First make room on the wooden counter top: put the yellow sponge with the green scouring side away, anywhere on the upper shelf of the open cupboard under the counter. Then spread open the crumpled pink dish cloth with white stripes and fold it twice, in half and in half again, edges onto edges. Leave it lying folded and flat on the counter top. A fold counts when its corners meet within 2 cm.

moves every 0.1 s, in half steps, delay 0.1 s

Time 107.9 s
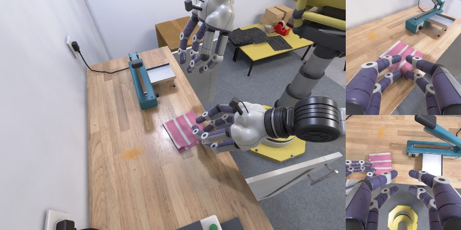C552 R513604391461591483461500592035t530470734i529530734m471530735r471470735e514561514 L518641339429561535545500590012t529519735i529481734m471480735r471521735e691603279

L500474500r500501500
L500462500m500502499r500498499
L500462500m500503499
L499474499r500498499
hold
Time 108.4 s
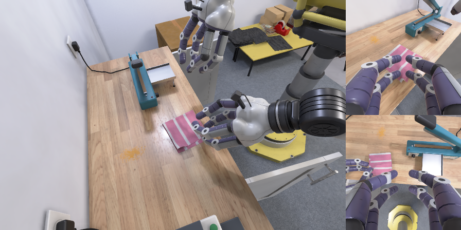C552 R513604391461591483461500592035t530470734i529530734m471530735r471470735e515561514 L518634338429561535544500590012t529519735i529481734m471480735r471520735e691600278

hold
hold
L500500500500502500500t500501500i500498500m500499500r500501500
L499504496499514499500t500511500i500488500m500489500r500511500
L496508493499528499500t500511500
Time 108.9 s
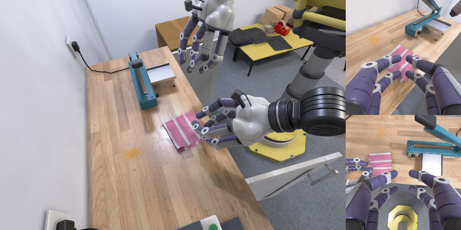C552 R513604391461591483461500592035t530470734i529530734m471530735r471470735e514561514 L518633338430561536546500589014t529520735i529480734m471480735r471520735e691599279

L496510490500536500500
L495510489501538501500
L493508490501536501500
L495508494501532499500
L497506497499518499500
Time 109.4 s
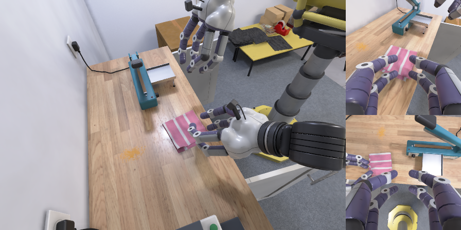C552 R513604391461591483461500592035t530470734i529530734m471530735r471470735e515561514 L518636337445561557572500569035t529530735i529470734m471470735r471530735e682604285

hold
hold
hold
L500508500
L500516500
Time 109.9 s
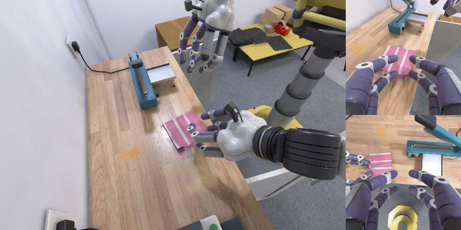C552 R513604391461591483461500592035t530470734i529530734m471530735r471470735e515561514 L518636337448561560576500566035t529530735i529469734m471470735r471530735e678604288

L500520500500498500500
L500520500
L500520500500498500500
L500516500
L500510500
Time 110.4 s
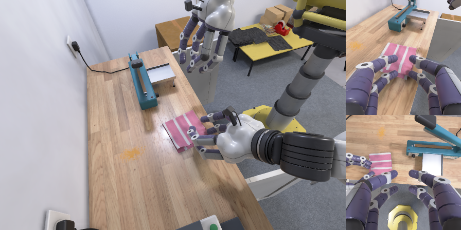C552 R513604391461591483461500592035t530470734i529530734m471530735r471470735e515561514 L518641337448562559575500566035t529530735i529469734m471470735r471530735e679606288

L501506499
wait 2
Lt500489500i500511500m500511500r500489500
Lt500493498i500509497m500510497r500491497
Lt500484494i500523491m500524491r500476491
Lt500476489i500535484m500536483r500464483
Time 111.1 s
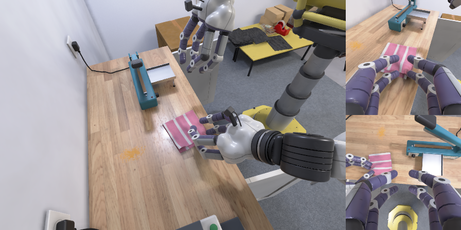C552 R513604391461591483461500592035t530470734i529530734m471530735r471470735e514561514 L518641336447561559575500567020t529522734i529477734m471477734r471524734e679607288

Lt500476490i500533485m500534484r500466484
Lt500507505i500489507m500489505r500511505
Lt500503502i500497503m500501501r500499501
Lt500491497i500512496m500516494r500484494
Lt500501501i500498502m500498502r500501502
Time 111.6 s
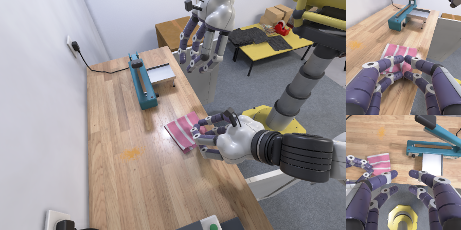C552 R513604391461591483461500592035t530470734i529530734m471530735r471470735e514561514 L518642336448562559575500567002t529515732i529488731m471486731r471516731e679607288

Lt500496499i500506498m500507498r500493498
Lt500506503i500490504m500492504r500507504
Lm500491504r500508504
Lm500490504r500509504
Lm500492503r500507503
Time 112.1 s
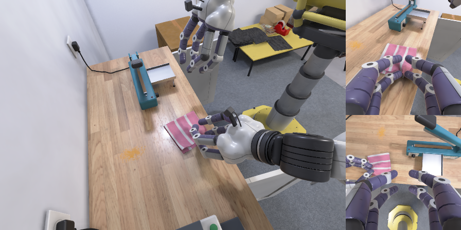C552 R513604391461591483461500592035t530470734i529530734m471530735r471470735e514561514 L518642336447562559575500567010t529518734i529483734m471482734r471517734e679607288

hold
Lm500496502
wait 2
L499502501m500498501
L499496501r500503501
L499482501m500499501
L500468500r500499499
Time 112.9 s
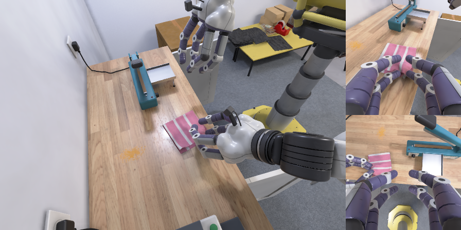C552 R513605391461591483461500592035t530470734i529530734m471530735r471470735e515561514 L518641336448562559575500567012t529519735i529481734m471478736r471522736e679607288

L500462500m500503499r500497499
L500466500m500503498r500497499
L500478500m500503498r500498499
hold
hold
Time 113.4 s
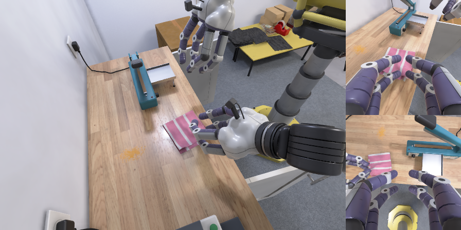C552 R513604391461591483461500592035t530470734i529530734m471530735r471470735e514561514 L518633336448562559575500567012t529519735i529481734m471481734r471519735e678603287

hold
L497504497494512497500t500504500i500496500m500496500r500503500
L497506494490524493500t500506500i500494500m500494500r500506500
L496506496486530491500
L497508497485530490500t500503500
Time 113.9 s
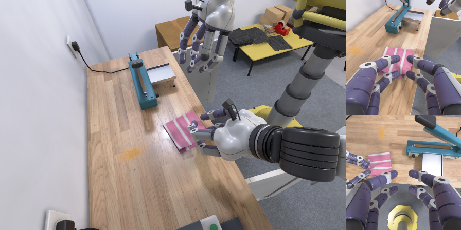C552 R513604391461591483461500592035t530470734i529530734m471530735r471470735e515561514 L518634336456565562582500558021t529523735i529477734m471477734r471523734e673600291

L499506496485528490500
L497506497485524490500
L499504499489514494500
hold
L500500497496500498500
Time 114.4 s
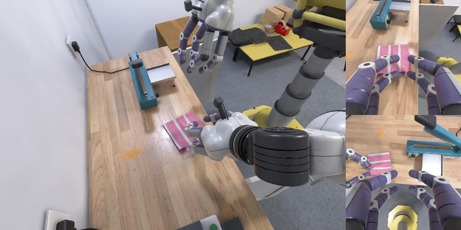C552 R513605391461591484461500592035t530470734i529530734m471530735r471470735e515561514 L519636335473573563592500540024t529525735i529475734m471475734r471525735e657590305

hold
hold
hold
hold
R500500500
hold
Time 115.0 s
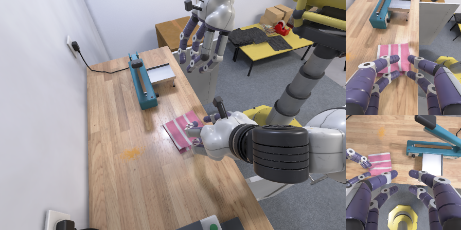C552 R513604391461591483461500592035t530470734i529530734m471530735r471470735e515561514 L519636335473574562592500540024t529525735i529475734m471475734r471525735e656589305

hold
L500514500
L500526500500502500500
L500534503
L500528503
L500516500
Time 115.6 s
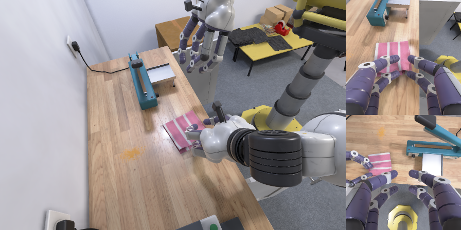C552 R513605391461591483461500592035t530470734i529530734m471530735r471470735e515561514 L519641335474574562592500539024t529525735i529475734m471475734r471525735e656591306

L500508497
hold
hold
Lt500495500i500504500m500504500r500496500
hold
Lt500495500i500504500r500495500
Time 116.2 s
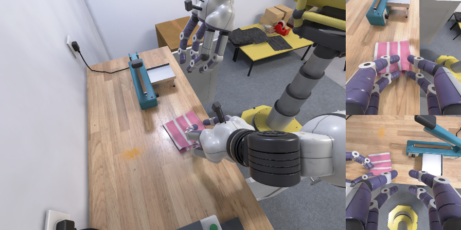C552 R513604391461591483461500592035t530470734i529530734m471530735r471470735e515561514 L519642335474574562592500539020t529522735i529477734m471477734r471525735e656592306

Lt500495500i500505500m500504500r500495500
Lt500495500m500504500r500495500
Lt500495500i500505500m500504500r500494500
Lt500495500i500505500m500504500r500494499
Lt500495500i500505500m500504500r500493499
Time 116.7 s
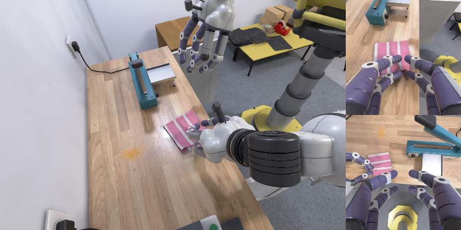C552 R513604391461591483461500592035t530470734i529530734m471530735r471470735e514561514 L519642335474574562592499539005t529514735i529484734m471483734r471522735e656591306

Lt500495500i500505500m500504500r500493499
Lt500495500i500505500m500504500
Lt500495500i500505500m500504500r500495500
Lt500495499i500506499m500504500r500495500
Li500508499m500505500r500495500
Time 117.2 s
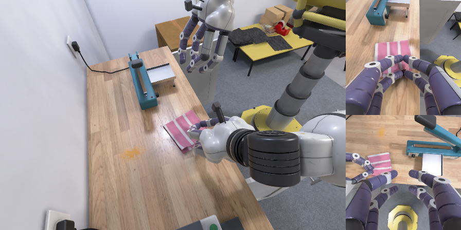C552 R513604391461591483461500592035t530470734i529530734m471530735r471470735e515561514 L519642335474574562592500539000t529509736i529487736m471487734r471516735e656591306

Lm500505500r500494500
Lm500505500r500494500
Lm500505500r500494500
Lr500493499
Lr500492499
Lt500493497i500511495m500508496r500491496
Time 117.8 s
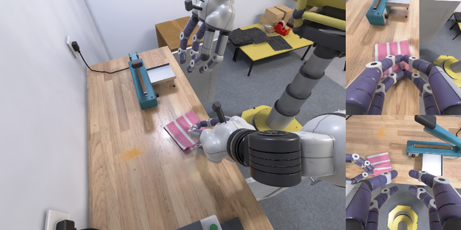C552 R513604391461591483461500592035t530470734i529530734m471530735r471470735e514561514 L519641335474574562592499539000t529510736i529489737m471492736r471513736e656591306

Lt500484493i500523489m500520490r500479490
Lt500475487i500537480m500533481r500466481
Lt500468482i500545473m500542475r500457475
Lt500469483
Li500545474r500457476
L499508499
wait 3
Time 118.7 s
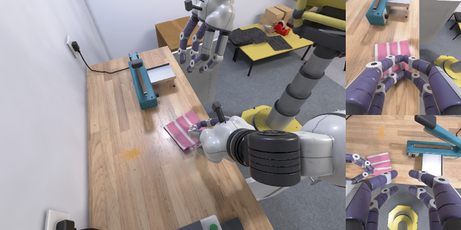C552 R513604391461591483461500592035t530470734i529530734m471530735r471470735e515561514 L519642335474574562592499539000t529508735i529490736m471493735r471512735e656592306

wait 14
L499498499
L499486499
L499476499
L500470500
L500472500
L500476500
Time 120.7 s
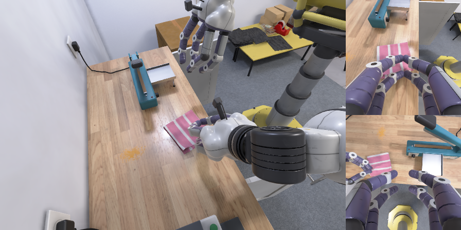C552 R513604391461591483461500592035t530470734i529530734m471530735r471470735e515561514 L519637335474574562592500539000t529508735i529490736m471493735r471512735e656589306

L500486500
hold
Lt500501499i500501499m500497500r500498500
Lt500502499i500500499r500499500
Lt500502499i500500499m500497500r500499499
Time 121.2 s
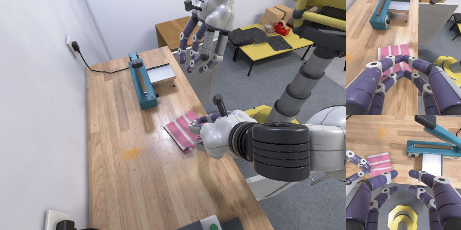C552 R513604391461591483461500592035t530470734i529530734m471530735r471470735e515561514 L519634335474574562592500539000t529510735i529489736m471491735r471512736e655588306

Lt500493496i500511494m500510495r500488494
hold
Lt500500498i500503497m500502497r500497497
Lt500513500i500488500m500488500r500512500
Lt500522501i500478501m500478501r500521501
Lt500519501r500520501
Lt500509500
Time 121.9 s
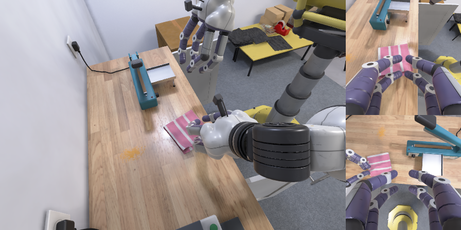C552 R513604391461591483461500592035t530470734i529530734m471530735r471470735e515561514 L519634335474574562592500539018t529523734i529480734m471480734r471521734e655588306

Li500496500m500496500r500504500
hold
Lt500499500i500500499m500500499r500499500
hold
Li500501500
Lm500501500r500499500
hold
L497498500
L483492497499490499500
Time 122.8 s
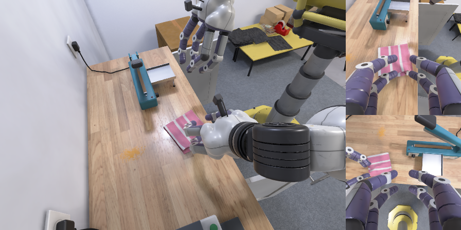C552 R513604391461591483461500592035t530470734i529530734m471530735r471470735e515561514 L519634335474574562592500539037t529531734i529469735m471469734r471531734e655588306

L465486495496480498500
L449482493494472497500
L441484490494468497500
L437492491493468498500
L438500490494468500500
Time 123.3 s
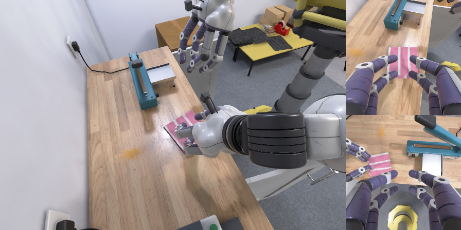C552 R513604391461591483461500592035t530470734i529530734m471530735r471470735e515561514 L509631333466576555584498555037t529531734i529469735m471469734r471531734e652583310

L442502491494472500500
L456506492494478500500
L475504496
L489502497496494504500
hold
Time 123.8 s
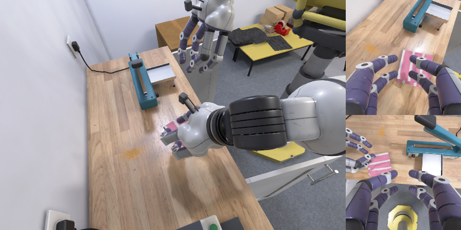C552 R513604391461591483461500592035t530470734i529530734m471530735r471470735e515561514 L496632331458579545571498570037t529531734i529469735m471469734r471531734e646580318

hold
hold
hold
L500502500
L499502501
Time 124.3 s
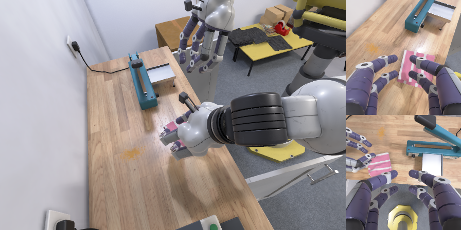C552 R513604391461591483461500592035t530470734i529530734m471530735r471470735e514561514 L496632330456579543570500571037t529531734i529469735m471469734r471531734e648581315

hold
hold
hold
L500512497
L500524497
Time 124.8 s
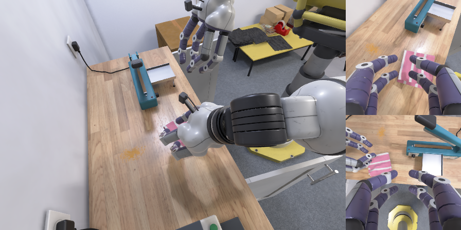C552 R513604391461591483461500592035t530470734i529530734m471530735r471470735e515561514 L496632331456579543570500571037t529531734i529469735m471469734r471531734e648581316

L500532497
L500530497
L500526497
L500524497
L500516497
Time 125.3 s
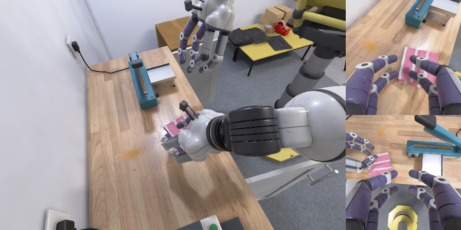C552 R513604391461591483461500592035t530470734i529530734m471530735r471470735e515561514 L496640330456579543570500571037t529531734i529469735m471469734r471531734e648584315

hold
hold
hold
Lt500497500i500504500m500503500r500497500
Lt500496500i500505500m500504500r500496500
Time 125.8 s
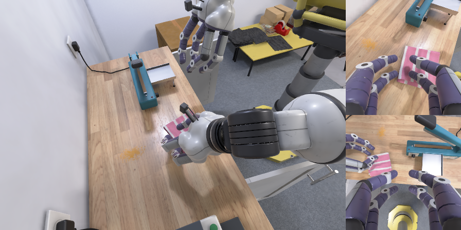C552 R513604391461591483461500592035t530470734i529530734m471530735r471470735e515561514 L496641330456579543570500571037t529531734i529469735m471469734r471531734e648586315

Lt500496500i500505500m500504500r500496500
Lt500496500i500505500m500504500r500496500
Lt500496500i500505500m500504500r500496500
Lt500496500i500505500m500504500r500496500
Lt500496500i500505500m500504500r500496500
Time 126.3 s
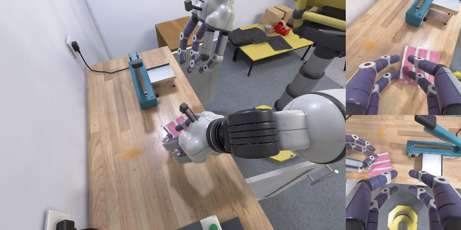C552 R513604391461591483461500592035t530470734i529530734m471530735r471470735e515561514 L496641330456579543570500571022t529524734i529477735m471476734r471524734e648586315

Lt500496500i500505499m500504500r500496500
Lt500496500i500505499m500504500r500496500
Lt500496500i500505500m500504500r500496500
Lt500496500m500504500r500496500
Lt500496500i500504500m500504500r500495500
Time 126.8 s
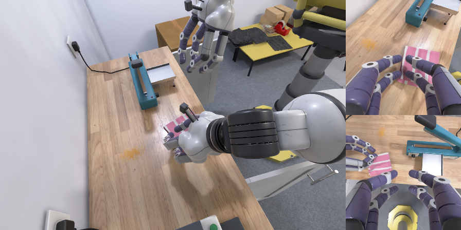C552 R513604391461591483461500592035t530470734i529530734m471530735r471470735e515561514 L496641330456579543570500571008t529518734i529484734m471481734r471518734e648586315

Lt500496500i500505500m500504500r500495500
Lt500496500i500505500m500504500r500495500
Lt500496500i500505500m500505500r500495500
Lt500496500i500505500m500505500r500495500
Lt500496500i500506500m500505500r500495500
Lt500495500m500506499r500493499
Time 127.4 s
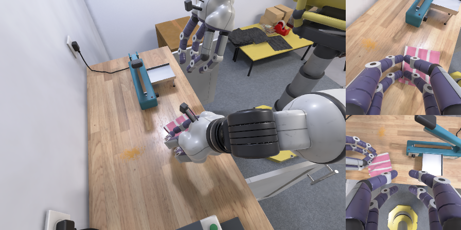C552 R513604391461591483461500592035t530470734i529530734m471530735r471470735e515561514 L496641330456579543570500571000t529512735i529490736m471487735r471512735e648586315

Lt500494500m500508499r500493499
Lt500496498i500507497m500506497r500494497
Lt500487494i500519491m500519492r500481492
Lt500478489i500533483m500533484r500467484
Lt500469483i500545473m500545474r500455474
Li500544474r500455474
Lt500470484i500544474m500545474
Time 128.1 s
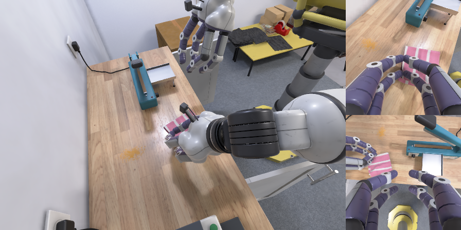C552 R513604391461591483461500592035t530470734i529530734m471530735r471470735e515561514 L496641330456579543570500571000t529509735i529491736m471488736r471511736e648585315

Lt500470484
Li500545474
hold
hold
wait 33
R514504492497498508500t500501500m500499500r500501500 L497480503501498501500
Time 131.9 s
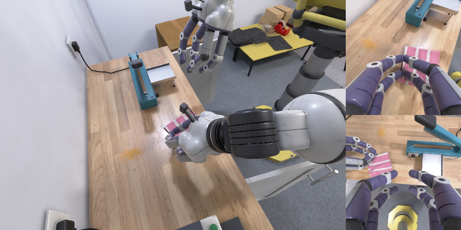C552 R513604391461591483461500592035t530470734i529530734m471530735r471470735e515561514 L496641329456579543570500571000t529509735i529491736m471488736r471510736e648586315

R530510485492498518500 L496458507503496503500
R545514477488496525500i500499500 L495442513503496503500
R547514475488494528500 L495444518503496503500
R547518475488494528500 L489446529503496503500
R549520473486494526500 L485446539503496503500
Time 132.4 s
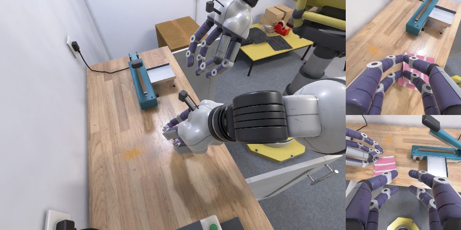C552 R521607386445580475458500591033t530471734i529529734m471529735r471470735e515561511 L494630333453577543568500574000t529509735i529491736m471488736r471510736e650582313

R547518475486492526500 L481446553501496501500
R547518475486492526500e507500463 L478452562501494501500
R547518475488494525500e510484458 L475468567501494501500
R547518475488494525500e517464451 L475488570503494503500
R540514479491494522500e518452455 L474508569
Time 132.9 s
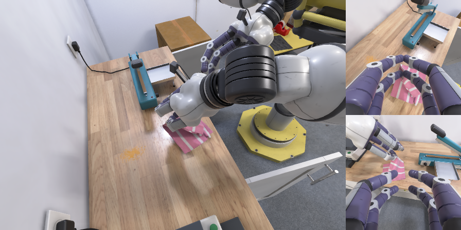C552 R533611378429560462453501588033t530471734i529529734m471529735r471471735e516561502 L489618348450576542564500577000t529509735i529491736m471488736r471510736e647576317

R533512483492494518500e518452464 L477526566503496503500
R516506491e510470482 L477536560
L478538559501498504500
R499500501 L480534552500498503500
L486528541
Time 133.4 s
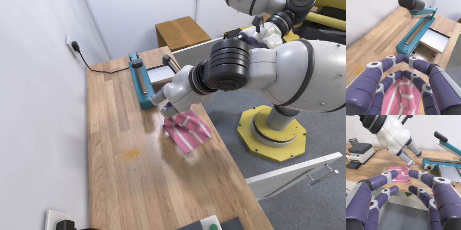C552 R538612375424549457451500587033t530471734i529529734m471529735r471471735e520552493 L482626365448575541562500579000t529509735i529491736m471488736r471510736e643579323

L492514521501498501500
L498508507
hold
hold
hold
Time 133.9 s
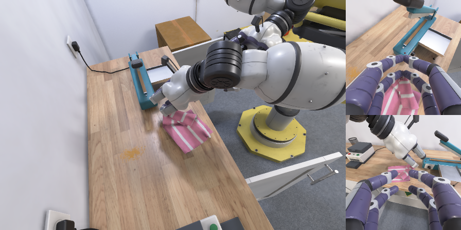C552 R538612375425550457450500587033t530471734i529529734m471529735r471471735e520552494 L481628369447574541561499579000t529509735i529491736m471488736r471510736e642582325

L500500500
hold
hold
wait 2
L500516500t500474486i500539477m500540478r500461478
L500530500t500490493i500518489m500520489r500482489
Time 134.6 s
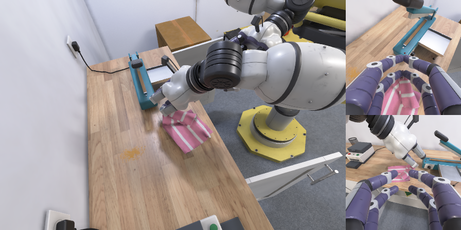C552 R538612375425550457450500587033t530471734i529529734m471529735r471471735e520553494 L481628369447574541561499579000t529509735i529491736m471488736r471510736e642582325

L499538501t500509498i500493497m500495497r500507497
L500532500t500516500i500483499m500487499r500516499
L500518500m500485500r500517500
L501502499m500489501r500512501
L503480494m500496500r500503500
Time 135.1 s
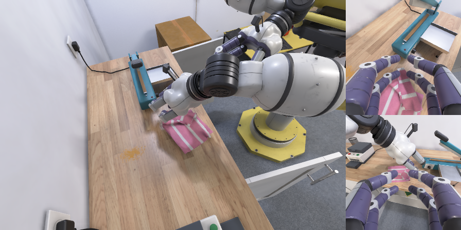C552 R538612375425550457450500587033t530471734i529529734m471529735r471471735e520553494 L481636369447574541561499579023t529525734i529476734m471475734r471525734e642586325

L506460492m500500501
L510446488m500501500
L516446482500502500500
L532456467500508500500r500500501
L550470453500514500500e531488451
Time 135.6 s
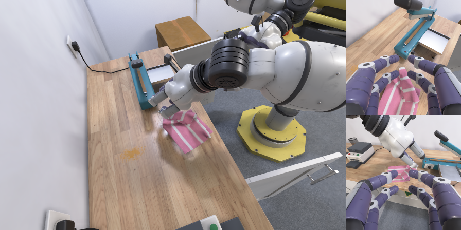C552 R538612375425550457450500587033t530471734i529529734m471529735r471471735e520553494 L483624366447574541561500579026t529526735i529474734m471474734r471526734e644581322

L563488444503518500500
L570502440504520502500
L574512439504522499500
L574512439504524499500
L571516441504524499500
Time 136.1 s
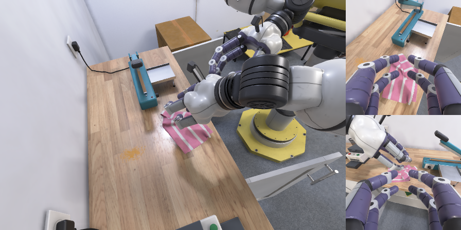C552 R538612375425550457450500587033t530471734i529529734m471529735r471471735e520553495 L501623351453573549573501569026t529526735i529474734m471474734r471526735e656583306

L567524445504522499500
L557536452503520497500
L545544463503518497500
L533544471503514497500
L525538480503510497500
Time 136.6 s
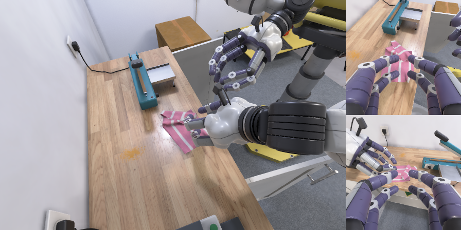C552 R538612375425550457450500587033t530471734i529529734m471529735r471471735e520553494 L517631339461572558583501555026t529526735i529474734m471474734r471526735e665590296

L513522488500506497500
hold
hold
L497514497496512498500t500499500r500498500
L496526493494522497500t500496499i500505499m500505499r500494498
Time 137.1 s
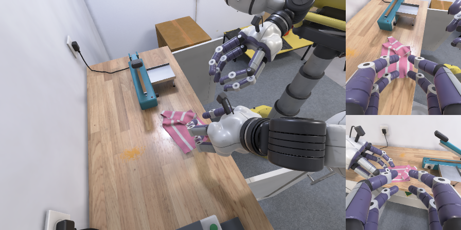C552 R538612375425550457450500587033t530471734i529529734m471529735r471471735e520553494 L519634337464572560586500552026t529526735i529474734m471474734r471526735e666593296

L493530496496520496500t500499500i500501500m500500501r500499500
L496528498494512497500m500500501
L500524500496506498500
L499522499r500501500
L499516499m500500499
